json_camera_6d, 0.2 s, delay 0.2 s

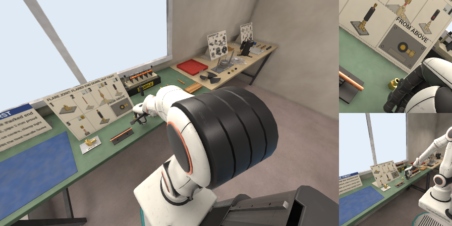R -187 63 781, -3 65 76, -65 -59 48, 4, tips 22 49 177, 34 76 178, 9 72 177, -14 58 85, -30 58 76. Base. Head -41 48. Camera 668, 0 -67 -74
{"arm": {"position": [-0.187, 0.063, 0.781], "rotation": [-0.761, 0.481, -0.436, -0.649, -0.589, 0.482], "gripper": 0.004, "thumb": [0.022, 0.049, 0.177], "index": [0.034, 0.076, 0.178], "middle": [0.009, 0.072, 0.177], "ring": [-0.014, 0.058, 0.085], "little": [-0.030, 0.058, 0.076]}, "base": [0.000, 0.000, 0.000], "head": [-0.714, 0.839]}

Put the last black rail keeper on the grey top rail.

{"arm": {"position": [-0.171, -0.021, 0.761], "rotation": [-0.762, 0.481, -0.434, -0.647, -0.593, 0.478], "gripper": 0.001, "thumb": [0.023, 0.063, 0.173], "index": [0.032, 0.068, 0.175], "middle": [0.009, 0.067, 0.175], "ring": [-0.014, 0.059, 0.080], "little": [-0.030, 0.059, 0.073]}, "base": [0.000, 0.000, 0.000], "head": [-0.713, 0.839]}
